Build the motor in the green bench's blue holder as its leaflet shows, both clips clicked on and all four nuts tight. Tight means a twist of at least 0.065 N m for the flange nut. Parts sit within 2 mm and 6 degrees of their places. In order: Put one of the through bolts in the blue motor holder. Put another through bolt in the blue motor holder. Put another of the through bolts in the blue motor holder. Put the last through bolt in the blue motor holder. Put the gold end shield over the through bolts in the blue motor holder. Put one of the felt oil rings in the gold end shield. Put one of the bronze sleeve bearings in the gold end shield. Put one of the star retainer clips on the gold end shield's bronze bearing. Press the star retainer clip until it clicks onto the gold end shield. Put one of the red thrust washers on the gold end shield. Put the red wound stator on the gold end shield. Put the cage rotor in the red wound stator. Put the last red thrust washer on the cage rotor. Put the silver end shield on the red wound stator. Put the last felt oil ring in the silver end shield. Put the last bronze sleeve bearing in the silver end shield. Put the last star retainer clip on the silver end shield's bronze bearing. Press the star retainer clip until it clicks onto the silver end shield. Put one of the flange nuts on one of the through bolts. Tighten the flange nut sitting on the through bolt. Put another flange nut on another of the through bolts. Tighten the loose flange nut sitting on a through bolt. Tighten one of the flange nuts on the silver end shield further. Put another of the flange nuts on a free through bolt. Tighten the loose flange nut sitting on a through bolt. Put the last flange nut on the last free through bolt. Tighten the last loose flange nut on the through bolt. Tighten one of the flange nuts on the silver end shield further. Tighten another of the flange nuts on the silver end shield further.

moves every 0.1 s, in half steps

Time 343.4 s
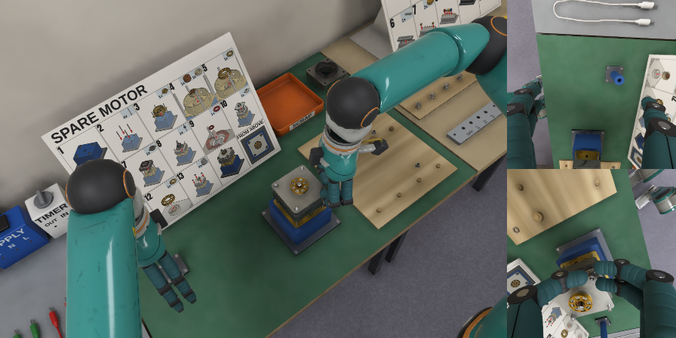C556 R522662346490599502521504402007t500487629i512511630m488512631e589619384 L450650308500600500444500583126t500576646i512426647m488426647e469609237

R500500500500500500500
hold
Rt500505500i500496500m500495499
hold
Rt500505500i500495500m500495499
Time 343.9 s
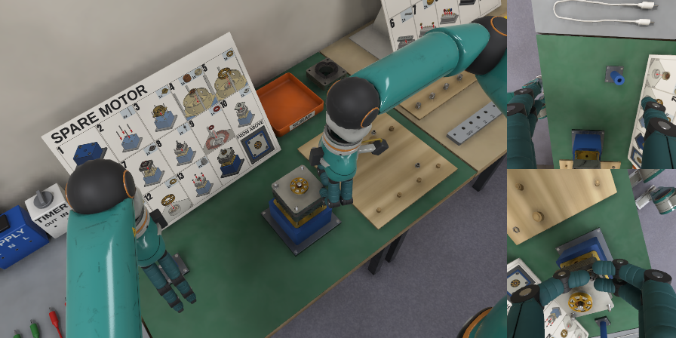C556 R522662346490599502521504402002t500490630i512508630m488509631e589619384 L450650307500600500444500583126t500576646i512426647m488426647e469609237

Rt500500499i500501500m500499500
Rt500506495i500496497m500494496
Rt500513490i500491494m500488493
R500500500500502500500t500518486i500487491m500484489
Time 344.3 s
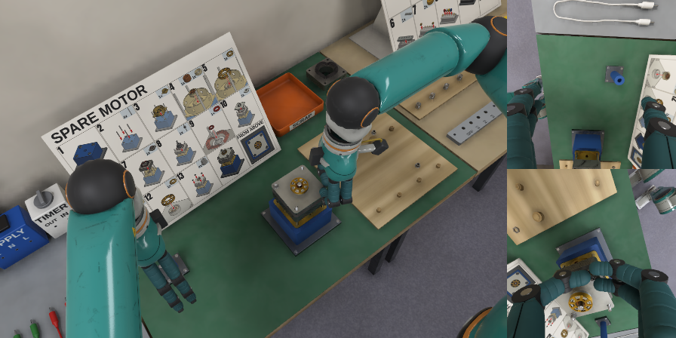C556 R522662346490599502521504402000t500490629i512504628m488510631e589619384 L450650307500600500444500583126t500576646i512426647m488426647e469609237

R500500497497518500500t500517487i500490494
R500500497497536500500t500518486i500493496m500482489
R500500497496546502500e500490497
R498500496496548502500i500493496m500481488
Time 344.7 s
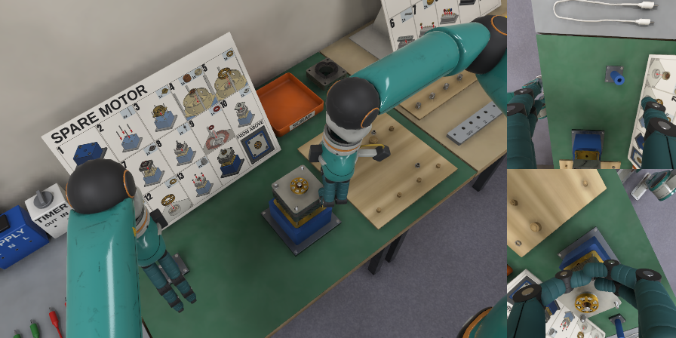C556 R522662346490599502499502400000t500491629i512499626m488510631e590618384 L450650308500600500444500583126t500576646i512426647m488426647e469609237

R498500496494546500500t500518486m500480488
R498502496494542500500t500514490i500495497m500484491
R500502497497528500500t500505497i500499499m500494497
Rt500499500i500501500m500501500
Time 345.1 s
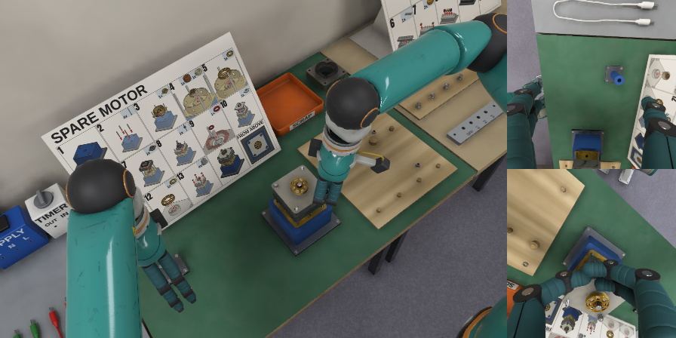C556 R522662345489599502470498405000t500491629i512499627m488510632e589618384 L450650308500600500444500583126t500576646i512426647m488426647e469609237

Rt500497500i500503500m500502500
Rt500496500i500504500m500504500
Ri500508501m500503499
Ri500508503m500500499
